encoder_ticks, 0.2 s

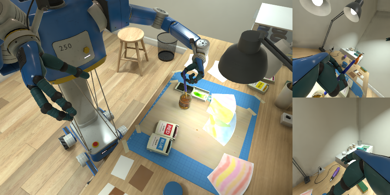R joints 74 76 -32 131 -118 91 -54, 540 -156 493, 53 54 -66, 73 -68 4, 96, tips 15 -12 123, 21 106 124, 4 106 125. L joints -4 68 -3 95 144 -57 -11, 475 320 196, -16 -93 -34, -98 18 -4, 0, tips 18 -37 106, 19 -56 107, 6 -45 63. Torso joints 580. Camera 861 -236 795, -51 44 -73, 66 76 0
2895,2910,1681,3535,709,3080,1439,96,15,-12,123,21,106,124,4,106,125,2004,2821,2010,3127,3684,1403,1923,0,18,-37,106,19,-56,107,6,-45,63,580

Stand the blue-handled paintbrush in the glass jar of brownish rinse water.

2895,2910,1682,3535,710,3080,1439,96,15,-12,123,21,106,124,4,106,125,2008,2788,2002,3104,3640,1393,1907,0,19,-45,102,20,-50,104,6,-45,63,580
